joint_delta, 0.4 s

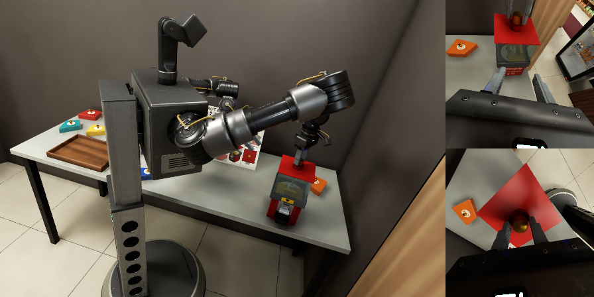R joints 124 23 -126 100 -64 27 -126, 542 -221 295, 0 0 -100, -95 -32 0, 39. L joints 78 16 -73 136 -70 -42 -48, 419 -67 290, 39 -72 -57, -88 -48 0, 57. Torso joints 761. Base. Camera -173 -840 841, 42 74 -52, 90 -42 13

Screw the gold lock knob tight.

R492501514494484498585461 L499501501499501501498500 B500500500
